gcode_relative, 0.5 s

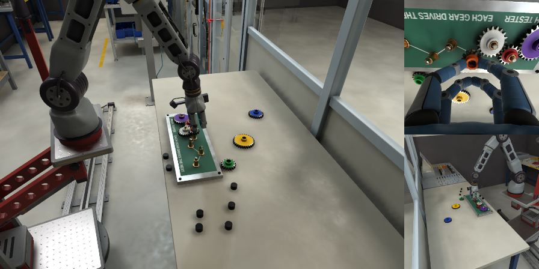R 702 -163 927, 11 -2 -99, 16 99 0, 18, tips 18 -15 146, 18 18 146, -18 5 142, -18 -5 142. Base. Camera 358 -970 1548, 33 73 -60, 91 -41 0

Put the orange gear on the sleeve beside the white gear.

G91 G1 X0.5 Y0.2 Z-12.8 A0.0 B0.0 C0.0 S2.6
M100 (thumb) 0.2 3.2 -3.2
M100 (index) 0.0 -4.4 -6.1
M100 (middle) 0.0 -4.1 -4.7
M100 (ring) 0.0 4.1 -5.1
